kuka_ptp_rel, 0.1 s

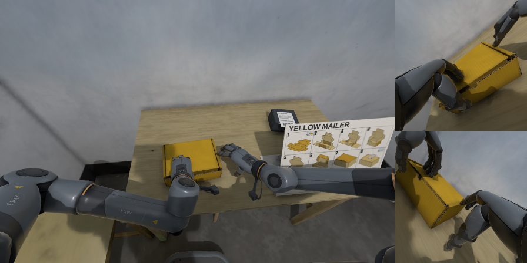R joints 43 77 -92 109 -76 -23 148, 474 -142 70, 36 27 -89, 72 53 45, 93, tips 17 -8 123, 29 102 125, 6 102 125, -18 102 121. L joints 45 43 -94 125 -6 -95 112, 422 34 89, 21 3 -98, -97 -15 -21, 57, tips 17 -10 124, 27 -83 125, 6 -84 125, -16 -84 121. Torso joints 698. Base. Head -2 49. Camera 127 -2 670, 66 -2 -75, -3 -100 0

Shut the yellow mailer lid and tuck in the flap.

R: PTP_REL {A1 0.02, A2 0.15, A3 0.04, A4 0.11, A5 -0.03, A6 0.06, A7 0.06}
R: GRIP(89.7)
R: SET_thumb({thumb_x 0.1, thumb_y 1.9, thumb_z -0.7})
L: PTP_REL {A1 0.04, A2 0.02, A3 0.09, A4 0.11, A5 0.08, A6 -0.08, A7 -0.07}
L: GRIP(55.4)
L: SET_thumb({thumb_x 0.1, thumb_y -0.9, thumb_z 0.0})
L: SET_index({index_x 0.5, index_y 1.5, index_z -0.1})
L: SET_middle({middle_x 0.0, middle_y 1.2, middle_z -0.2})
